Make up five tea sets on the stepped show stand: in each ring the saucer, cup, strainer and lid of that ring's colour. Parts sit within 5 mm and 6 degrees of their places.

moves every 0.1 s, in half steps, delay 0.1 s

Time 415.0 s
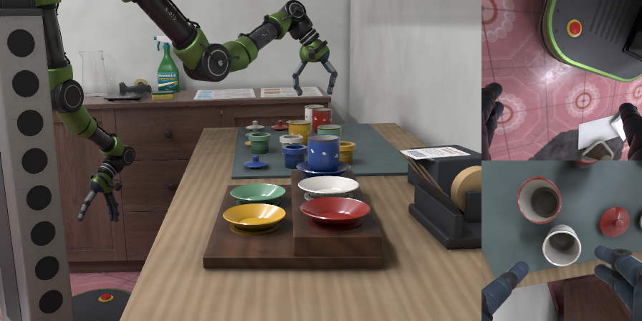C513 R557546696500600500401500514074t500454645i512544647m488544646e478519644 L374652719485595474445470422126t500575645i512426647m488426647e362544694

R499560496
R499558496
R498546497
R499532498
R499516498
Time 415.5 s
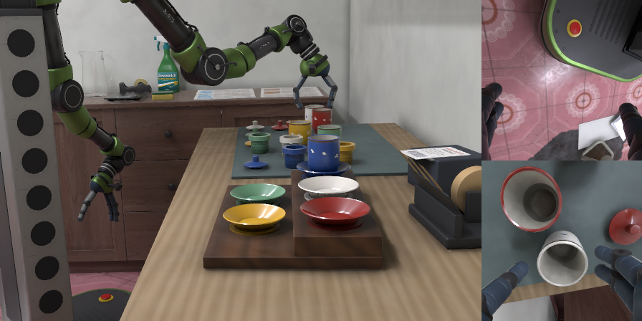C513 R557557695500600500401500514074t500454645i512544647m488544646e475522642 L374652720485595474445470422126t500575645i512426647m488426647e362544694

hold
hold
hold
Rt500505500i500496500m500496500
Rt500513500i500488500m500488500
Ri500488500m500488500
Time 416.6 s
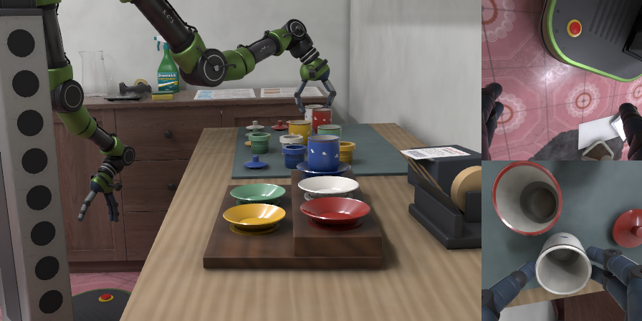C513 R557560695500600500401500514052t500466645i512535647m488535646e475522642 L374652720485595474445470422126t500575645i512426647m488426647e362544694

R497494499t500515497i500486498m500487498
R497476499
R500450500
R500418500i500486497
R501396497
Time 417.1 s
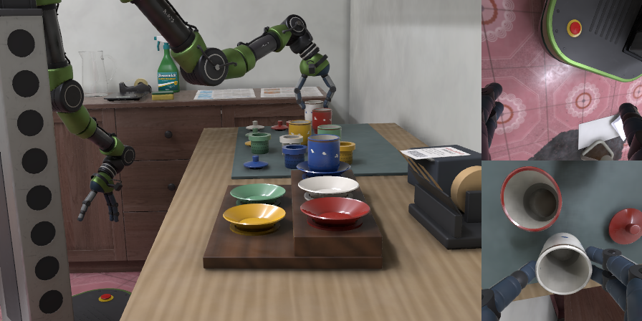C513 R557556695500600500401500514050t500467645i512534647m488534647e476521642 L374652720485595474445470422126t500575645i512426647m488426647e362544694

R498380489
R497374478498504501500
R493382451498508501500
R490396425498514501500
R488422397498518501500
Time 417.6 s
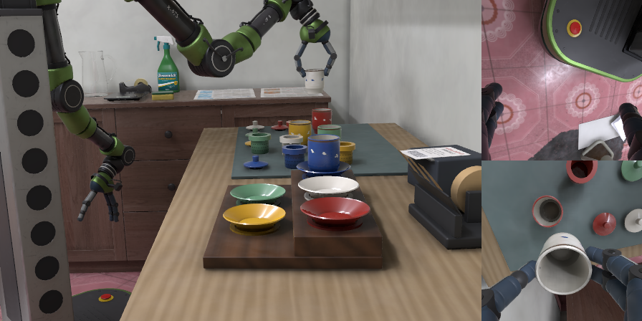C513 R556529690500600500401500517050t500467645i512534647m488534647e480516645 L374652720485595474445470422126t500575645i512426647m488426647e362544694

R488446380498522501500
R486470369499524503500
R485484365501526502500
R484496363500526500500
R484500363498526501500
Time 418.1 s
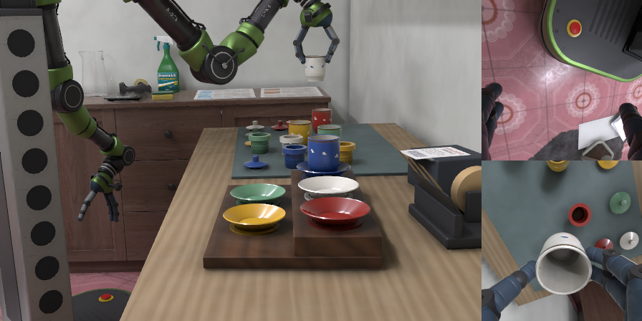C513 R554519663500600501406500534050t500467645i512534647m488534647e482520636 L374652719485595474445470422126t500575645i512426647m488426647e362544694

R484504363498526501500
R484504363498526501500
R486504362498526501500
R484504363498526501500
R484504363498526501500
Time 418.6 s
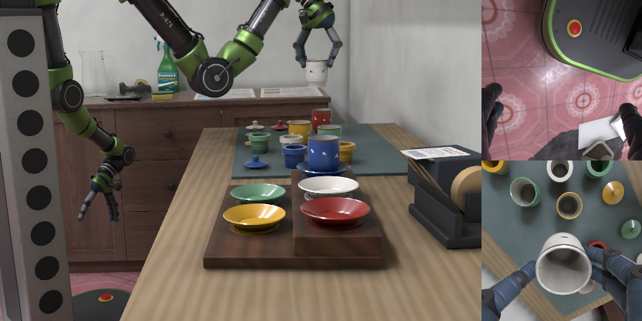C513 R551520633500600501414500552050t500467645i512534647m488534647e480526622 L374652719485595474445470422126t500575645i512426647m488426647e362544694

R485502365497526499500
R483502366497526499500
R483502366498524501500
R483502366500524500500
R483502366500526500500
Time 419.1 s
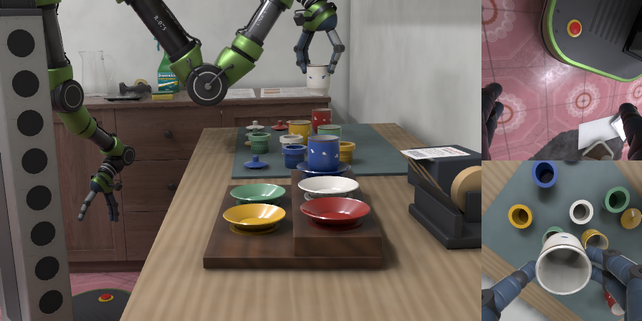C513 R548522603500600500426500567050t500467645i512534647m488534647e479530609 L374652719485595474445470422126t500575645i512426647m488426647e362544694

R483502366499526498500
R483502366498526501500
R483502366498526501500
R485502365498526501500
R485502365499524498500
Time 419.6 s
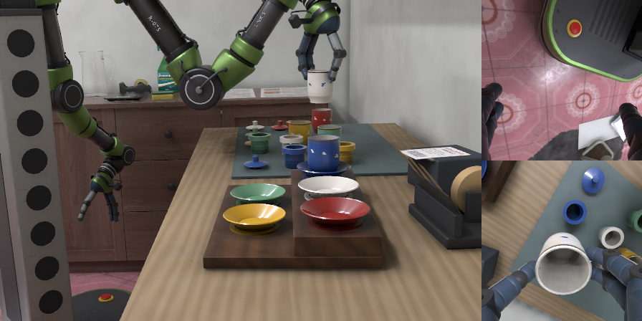C513 R545523572499600501441499581050t500467645i512534647m488534647e478530596 L374652719485595474445470422126t500575645i512426647m488426647e362544694

R483502366499524498500
R483500366499526498500
R483500366497526499500
R483500366497526499500
R482502367497524499500
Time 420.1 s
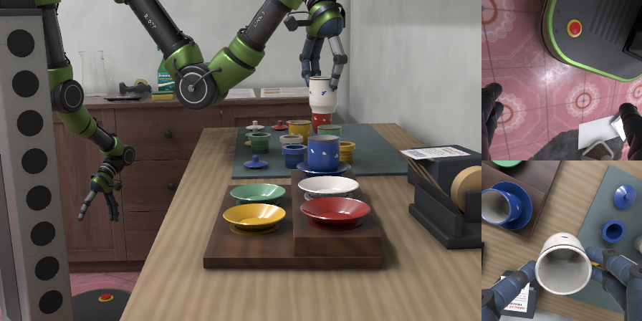C513 R543523542500600500458500591050t500467645i512534647m488534647e478528583 L374652719485595474445470422126t500575645i512426647m488426647e362544694

R482502367500524500500
R483502366500526500500
R483502366499526498500
R482504367497526499500
R482508367497524499500
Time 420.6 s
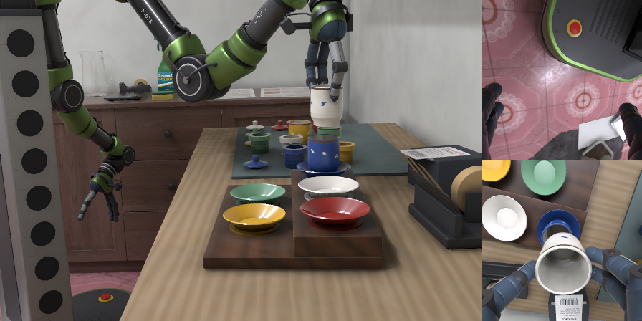C513 R540525512500600501477499597050t500467645i512534647m488534647e480522569 L374652719485595474445470422126t500575645i512426647m488426647e362544694

R483512369497524499500
R484526378499524498500
R487540393499520498500
R490554429499514498500
R495558467
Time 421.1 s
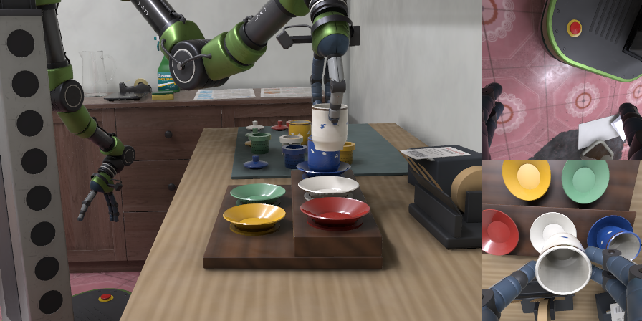C513 R537531485500600501494499600050t500467645i512534647m488534647e480514555 L374652719485595474445470422126t500575645i512426647m488426647e362544694

R497542492497502499500
hold
hold
hold
hold
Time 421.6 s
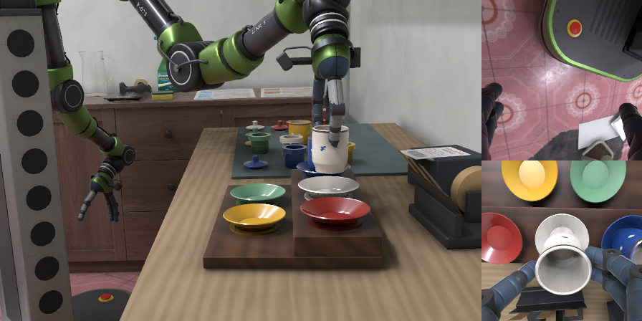C513 R537538482500600500496500600050t500467645i512534647m488534647e478515555 L374652719485595474445470422126t500575645i512426647m488426647e362544694

hold
hold
R497496502
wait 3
R493520500
R492540498
R490548500
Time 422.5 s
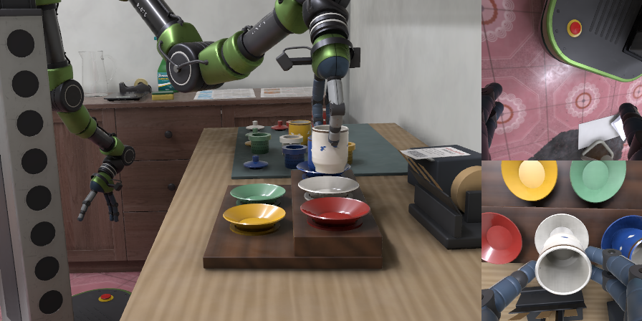C513 R537539482500600500496500600050t500467645i512534647m488534647e478516555 L374652719485595474445470422126t500575645i512426647m488426647e362544694

R496540501
R496528501
R498516501
hold
hold
